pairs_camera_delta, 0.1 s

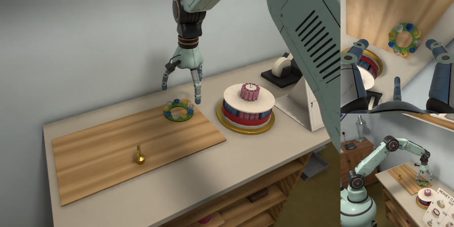R 56 -86 797, 2 77 64, -38 -58 72, 134, tips 0 -75 147, 65 37 147, -65 37 146. Base. Camera 552, -3 -78 -63

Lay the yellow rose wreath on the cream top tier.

position x=-24 y=+23 z=+22 rotation rx=-0.1 ry=-3.1 rz=-2.5 grip=+1 thumb thumb_x=+0 thumb_y=+0 thumb_z=+0 index index_x=+1 index_y=+0 index_z=+0 middle middle_x=+0 middle_y=+0 middle_z=+0
